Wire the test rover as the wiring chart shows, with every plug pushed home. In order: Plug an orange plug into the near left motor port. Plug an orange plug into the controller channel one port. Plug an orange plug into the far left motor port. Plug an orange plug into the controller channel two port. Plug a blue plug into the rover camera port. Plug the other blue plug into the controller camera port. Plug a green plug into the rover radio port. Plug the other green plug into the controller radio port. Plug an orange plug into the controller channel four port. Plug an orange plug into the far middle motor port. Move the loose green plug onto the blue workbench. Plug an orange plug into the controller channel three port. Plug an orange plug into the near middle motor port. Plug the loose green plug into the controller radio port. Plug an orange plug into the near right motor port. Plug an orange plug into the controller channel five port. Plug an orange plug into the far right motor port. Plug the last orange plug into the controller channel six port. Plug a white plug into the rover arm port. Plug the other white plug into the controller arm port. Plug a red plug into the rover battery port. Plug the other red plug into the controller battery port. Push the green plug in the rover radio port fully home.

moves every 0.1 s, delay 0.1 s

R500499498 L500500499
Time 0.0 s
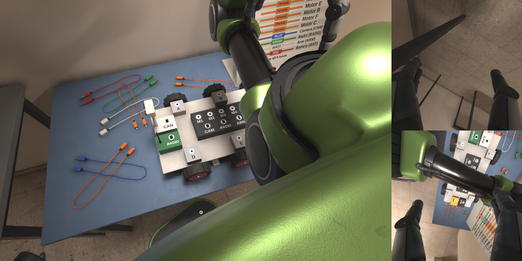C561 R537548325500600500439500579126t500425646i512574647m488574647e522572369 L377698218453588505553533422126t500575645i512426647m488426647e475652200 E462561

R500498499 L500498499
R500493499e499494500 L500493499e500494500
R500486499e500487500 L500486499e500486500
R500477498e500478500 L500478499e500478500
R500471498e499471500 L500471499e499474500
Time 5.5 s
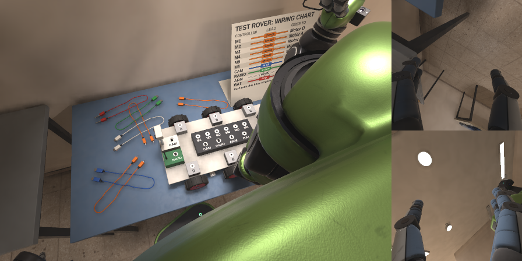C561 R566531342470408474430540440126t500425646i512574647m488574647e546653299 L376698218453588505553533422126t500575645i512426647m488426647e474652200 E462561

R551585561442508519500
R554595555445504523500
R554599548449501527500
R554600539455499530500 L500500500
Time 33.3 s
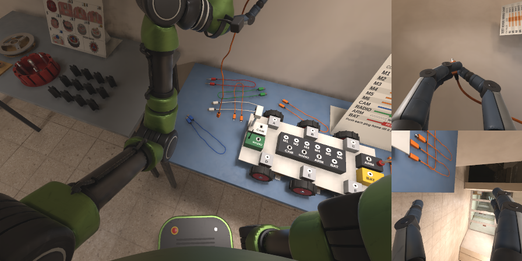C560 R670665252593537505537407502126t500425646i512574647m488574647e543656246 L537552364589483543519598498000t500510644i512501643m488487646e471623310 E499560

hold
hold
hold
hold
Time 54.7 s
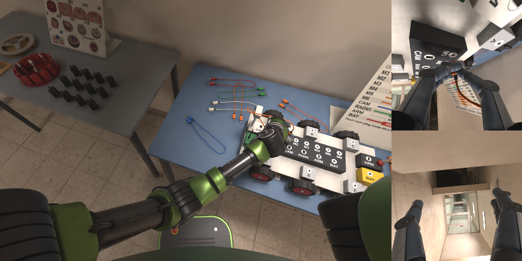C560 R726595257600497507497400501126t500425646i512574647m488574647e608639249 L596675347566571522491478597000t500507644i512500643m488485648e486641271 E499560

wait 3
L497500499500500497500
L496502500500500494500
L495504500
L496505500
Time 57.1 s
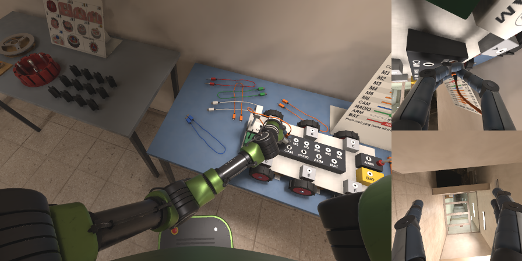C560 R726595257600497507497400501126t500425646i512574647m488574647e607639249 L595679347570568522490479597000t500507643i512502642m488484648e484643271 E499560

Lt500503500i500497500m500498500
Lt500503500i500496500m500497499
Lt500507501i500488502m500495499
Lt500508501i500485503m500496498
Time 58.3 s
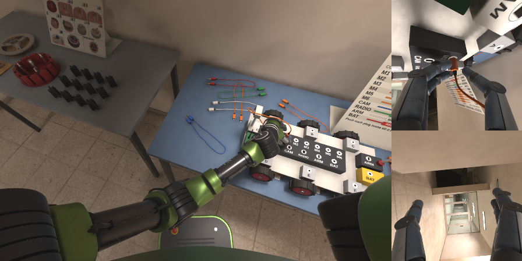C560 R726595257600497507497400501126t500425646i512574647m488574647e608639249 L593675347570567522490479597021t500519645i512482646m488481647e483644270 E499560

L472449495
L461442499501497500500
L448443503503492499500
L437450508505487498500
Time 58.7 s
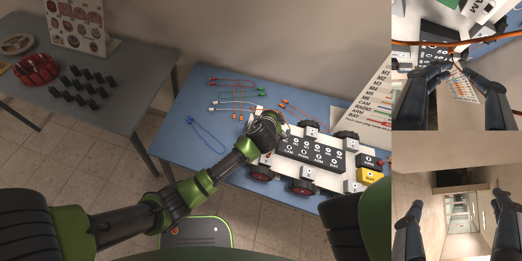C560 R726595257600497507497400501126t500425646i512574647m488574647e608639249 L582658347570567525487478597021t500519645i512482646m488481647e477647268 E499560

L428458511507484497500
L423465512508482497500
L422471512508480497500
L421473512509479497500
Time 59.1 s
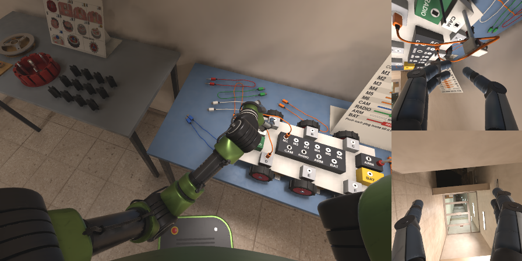C560 R726595257600497507497400501126t500425646i512574647m488574647e608639249 L562647350567563540471472592021t500520645i512482646m488481647e469651264 E499560

L421475513509478497500
L419476515509478496500
L419476515509478496500
L419478516509478496500
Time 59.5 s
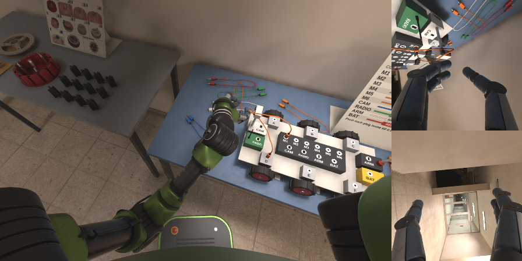C560 R726595257600497507497400501126t500425646i512574647m488574647e608639249 L534638356556555562447465578021t500520645i512482646m488481647e456655256 E499560

L420479516510478497500
L419482517510478497500
L418485518509478497500
L417487518509479497500
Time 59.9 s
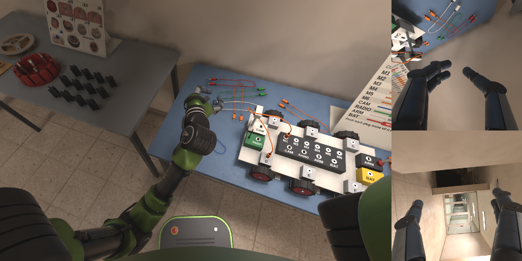C560 R726595257600497507497400501126t500425646i512574647m488574647e608639249 L508631362541546579430461559021t500520645i512482646m488481647e449657251 E499560

L418488518508480497500
L418489518508481497500
L418490519507482497500
L416492519507484498500
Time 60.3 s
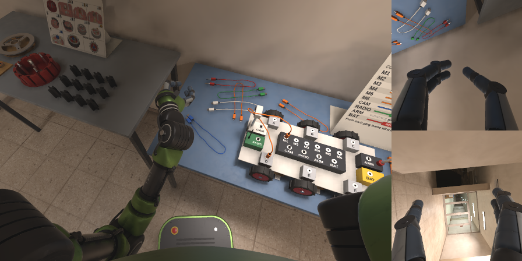C560 R726595257600497507497400501126t500425646i512574647m488574647e608639249 L481628369525538589418459540021t500520645i512482646m488481647e445657247 E499560

L416494519506486498500
L416495518506487499500
L416495517505488498500
L416496516504489499500
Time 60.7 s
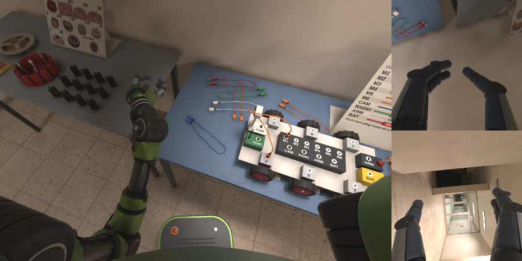C560 R726595257600497507497400501126t500425646i512574647m488574647e608639249 L455625375512532594412459525021t500520645i512482646m488481647e443657245 E499560

L415497516504491499500
L415497516503492499500
L417497518503493499500
L424497517503494499500
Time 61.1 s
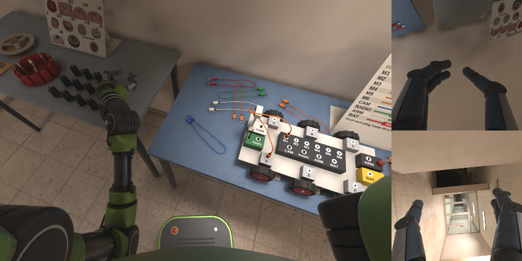C560 R726595257600497507497400501126t500425646i512574647m488574647e608639249 L428624381505528596410460516021t500520645i512482646m488481647e443657249 E499560

L435499514
L452499509501497500500
L472500505
L487499501
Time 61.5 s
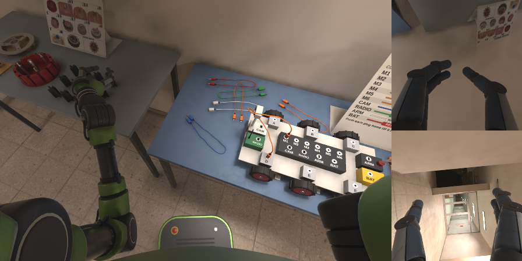C560 R726595257600497507497400501126t500425646i512574647m488574647e608639249 L412624385501527596409460512021t500520645i512482646m488481647e442656253 E499560

hold
hold
hold
hold
B506503500
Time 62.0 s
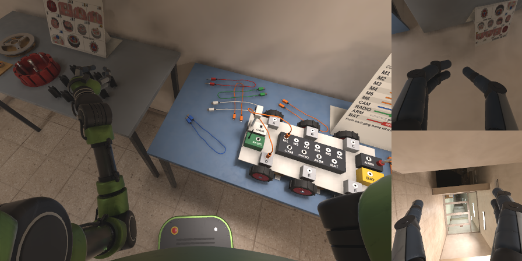C560 R726595257600497507497400501126t500425646i512574647m488574647e608639249 L410624385501527596409460512021t500520645i512482646m488481647e441656254 E499560

B518509500
B531516500
B542522500
B550527500
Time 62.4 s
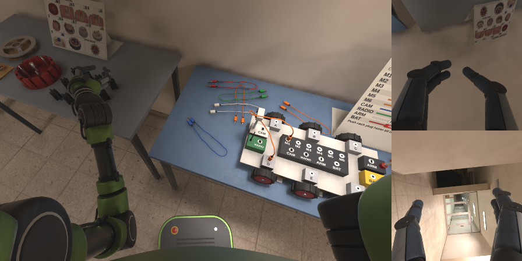C560 R725596258600497507497400500126t500425646i512574647m488574647e605640254 L409623386500526596409459511021t500520645i512482646m488481647e438656259 E498560

B556530500
B558530500
B556529500
B551527500
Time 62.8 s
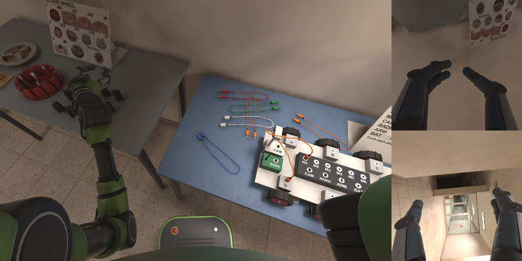C560 R726595257600496507496400501126t500425646i512574647m488574647e607639252 L410624385501527596409460512021t500520645i512482646m488481647e440656257 E499560

B543523500
B533517500
B520510500
hold
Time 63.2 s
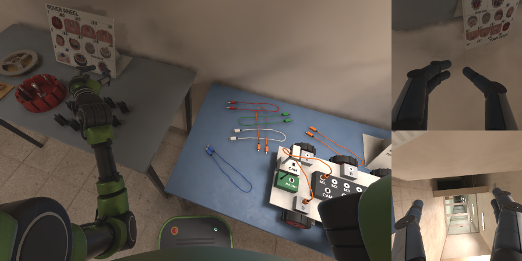C560 R726595256600496507496400501126t500425646i512574647m488574647e609639248 L410625384501527596409460512021t500520645i512482646m488481647e442656253 E499560

hold
B497499500
B492496500
B491495500
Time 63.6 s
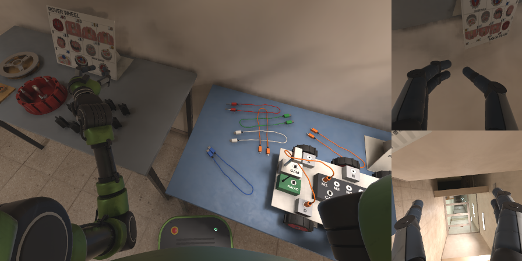C560 R726595256600497507497400500126t500425646i512574647m488574647e608639249 L410624385501527596409459512021t500520645i512482646m488481647e441656254 E499560

hold
hold
hold
hold
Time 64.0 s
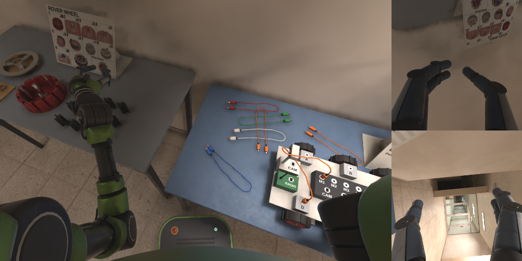C560 R726595257600497507497400500126t500425646i512574647m488574647e608639250 L410624385501527596409459512021t500520645i512482646m488481647e440656255 E499560

hold
hold
hold
hold
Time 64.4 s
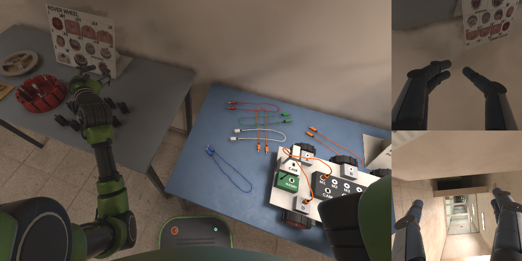C560 R726595257600497507497400501126t500425646i512574647m488574647e608639249 L410624385501527596409460512021t500520645i512482646m488481647e441656254 E499560

hold
hold
hold
hold
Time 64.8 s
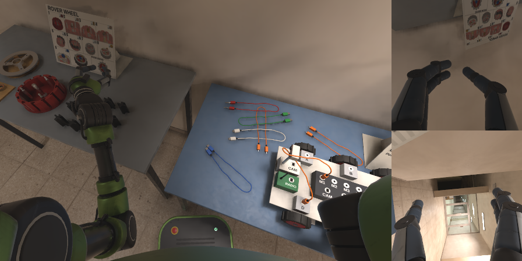C560 R726595257600497507497400501126t500425646i512574647m488574647e608639249 L410624385501527596409460512021t500520645i512482646m488481647e441656254 E499560

hold
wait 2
B499499500
B497498500
B495497500
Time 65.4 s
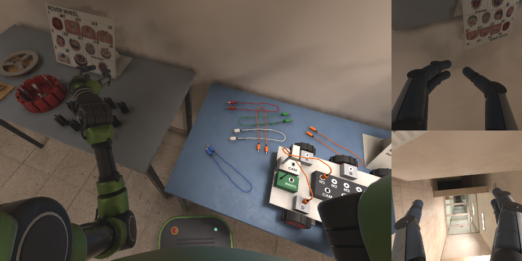C560 R726595257600497507497400501126t500425646i512574647m488574647e608639249 L410624385501527596409460512021t500520645i512482646m488481647e441656254 E499560

B495498500
R498500499t500504500i500496500m500496500 B501501500
R490504507499497501500t500512500i500488500m500488500
R478509520497494503500
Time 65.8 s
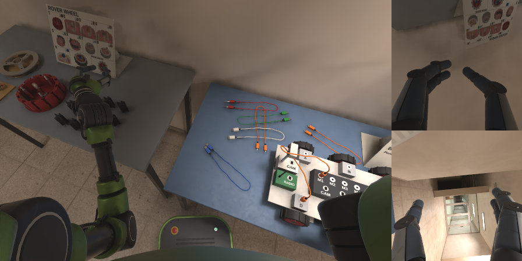C560 R726596257600497507497400500126t500427646i512571647m488571647e608639250 L410623385501526596409459512021t500520645i512482646m488481647e440656255 E499560

R465517532495491505500t500511499i500489499m500489499
R456525535493488507500t500511499i500489499m500489499
R449531538491485508500t500511500i500489500m500489500
R443533540489483508500t500512500i500488500m500488500
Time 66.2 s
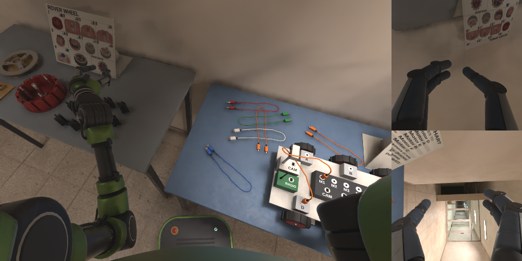C560 R716601266598503517502400506097t500442645i512556646m488556646e603643251 L410624385501527596409460512021t500520645i512482646m488481647e441656254 E499560

R439533542486481507500t500513500i500487500m500487500
R436532540484479507500t500512500i500488500m500488500
R435532538482476506500t500512500i500488500m500488500
R435533535480474505500t500503500i500497500m500497500
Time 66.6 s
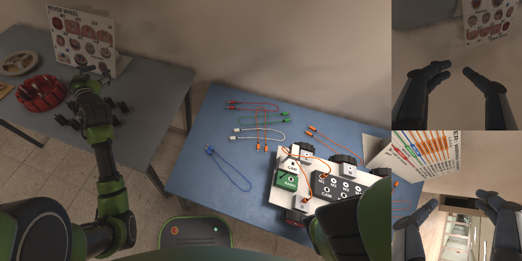C560 R694614282591517538507403525065t500459645i512540646m488540646e587651253 L410624385501527596409460512021t500520645i512482646m488481647e441656254 E499560

R436532533478471504500t500514498i500489499m500489499
R439530532476469503500t500505500i500495500m500495500
R444528532475467502500t500502500i500499500m500499500
R451528531475466501500t500512498i500490499m500490499
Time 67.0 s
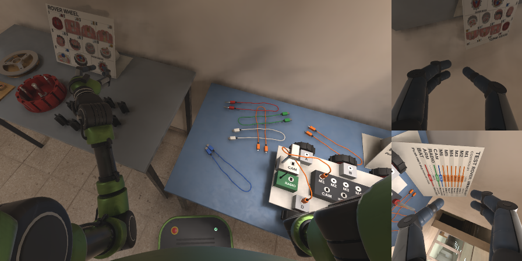C560 R676623292577530557500412547050t500467645i512533646m488533646e578653253 L410624385501527596409460512021t500520645i512482646m488481647e441656254 E499560

R458528531476465501500t500500501i500499500m500499500
R464527530477465500500
R469527528478465501500t500494501
R473527528478465501500
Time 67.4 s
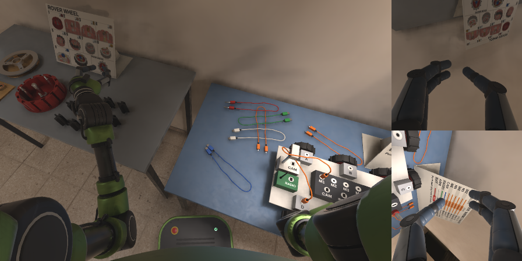C560 R661634304548550572476429566048t500467646i512532646m488532646e574655254 L410624385501527596409460512021t500520645i512482646m488481647e441656254 E499560

R477527527479464501500
R480527527480464501500
R482527527480463501500
R483528526481463502500
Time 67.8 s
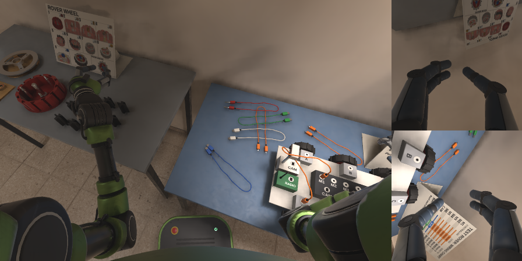C560 R654642312522566572453442567049t500466645i512532646m488532646e576654256 L410624385501527596409460512021t500520645i512482646m488481647e441656254 E499560

R484528526481463503500
R485528525481464504500
R486526525481464504500
R488526524481464504500
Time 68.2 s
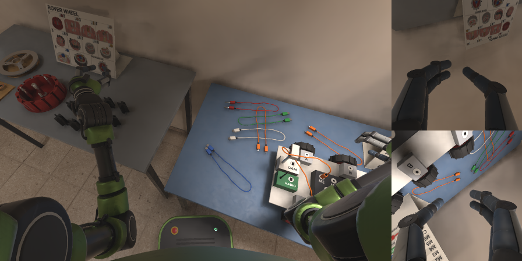C560 R648653321488582556427455551049t500466645i512532646m488532646e582651263 L410624385501527596409460512021t500520645i512482646m488481647e441656254 E499560

R489524524482464505500
R489522525482464506500
R491519526481464506500
R492515528480464506500
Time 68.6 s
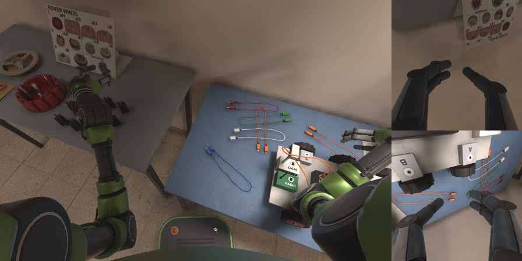C560 R645660328467589532415458531049t500466645i512532646m488532646e587648270 L410624385501527596409460512021t500520645i512482646m488481647e441656254 E499560

R492510531479465506500
R491504534479466505500
R485499539477467504500
R476498543476468502500
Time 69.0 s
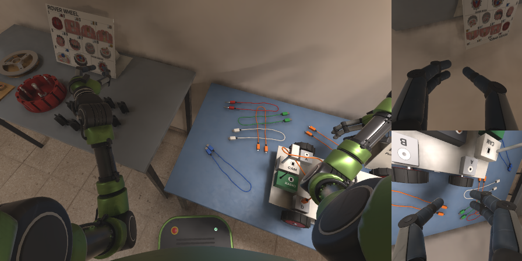C560 R642664339455589490411455503049t500466645i512532646m488532646e594637287 L410624385501527596409460512021t500520645i512482646m488481647e441656254 E499560

R458504543474469501500
R440513539473472499500
R427524531473475495500
R422530522476479491500
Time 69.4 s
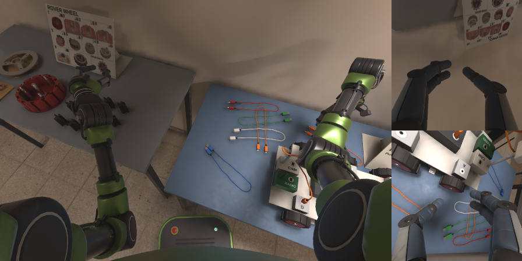C560 R626667351464580451412453488049t500466645i512532646m488532646e587630303 L410624384500527596409460512021t500520645i512482646m488481647e441656253 E499560

R422534513480483487500
R425537504484487484500
R430541492489491484500
R436544482493495485500
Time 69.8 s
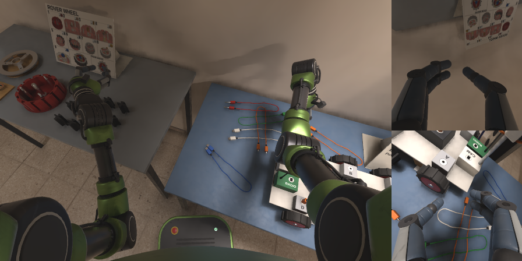C560 R603679354486571431409464481049t500466645i512532646m488532646e571634305 L410624384500527596409460512021t500520645i512482646m488481647e441656253 E499560

R448542477498500490500
R461536478501504496500
R476527484503505500500
R487520491502505501500
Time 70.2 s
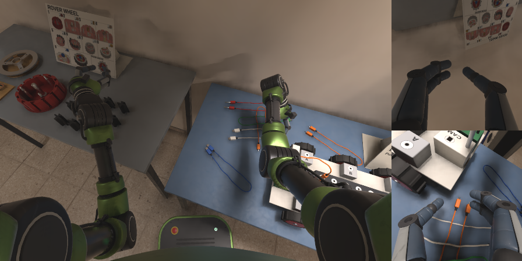C560 R588691348492571430406472483049t500466645i512532646m488532646e563641298 L410624384501527596409460512021t500520645i512482646m488481647e442656254 E499560

R494512497
R498506499
R499502500501501500500
hold
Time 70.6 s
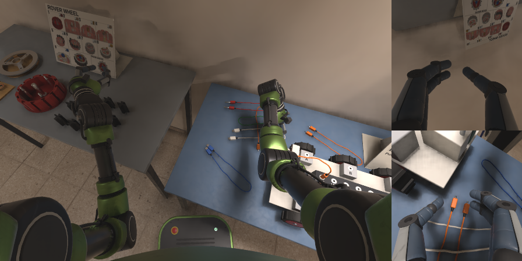C560 R586694347489572431405471485049t500466645i512532646m488532646e562641298 L410624384501527596409460512021t500520645i512482646m488481647e441656253 E499560

hold
hold
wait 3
R501499499
R502499499
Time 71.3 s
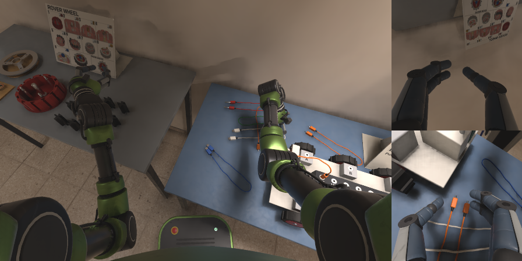C560 R587695347489572431405472485049t500466645i512532646m488532646e562641297 L410624384501527596409460512021t500520645i512482646m488481647e441656253 E499560

hold
hold
hold
hold
R499505499t500508500i500492500m500492500
